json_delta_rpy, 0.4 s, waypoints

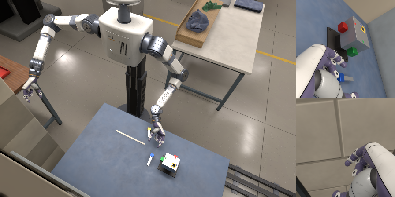R 549 -403 198, 36 57 -74, 90 -43 11, 37, tips 14 11 124, 15 82 125, 6 43 74, -10 40 66, -21 39 60. L 428 411 89, 99 -10 -13, -5 -94 32, 37, tips 15 -11 124, 15 -82 125, 6 -44 74, -10 -40 66, -22 -39 59. Base. Camera 899 510 1224, -55 -20 -81, -43 90 6

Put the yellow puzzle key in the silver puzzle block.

{"right": {"position": {"x": -0.1, "y": -0.1, "z": 0.0}, "grip": 0.39, "thumb": {"thumb_x": 0.0, "thumb_y": 0.1, "thumb_z": 0.0}, "index": {"index_x": -0.1, "index_y": 0.3, "index_z": 0.1}, "middle": {"middle_x": 0.0, "middle_y": 0.2, "middle_z": -0.5}, "ring": {"ring_x": -0.1, "ring_y": -0.1, "ring_z": -0.1}, "little": {"little_x": 0.4, "little_y": 0.1, "little_z": 0.1}}, "left": {"position": {"x": -77.7, "y": -37.8, "z": -8.8}, "rotation": {"roll": 12.2, "pitch": 17.1, "yaw": 18.0}, "grip": 0.39, "thumb": {"thumb_x": 0.0, "thumb_y": 0.6, "thumb_z": 0.0}, "index": {"index_x": 0.0, "index_y": -0.2, "index_z": -0.1}, "middle": {"middle_x": 0.0, "middle_y": 0.0, "middle_z": 0.1}, "ring": {"ring_x": -0.3, "ring_y": -0.2, "ring_z": -0.8}, "little": {"little_x": 0.7, "little_y": 0.6, "little_z": -0.8}}, "base": {"forward": 0.0, "left": 0.2, "turn_left": 0.0}}
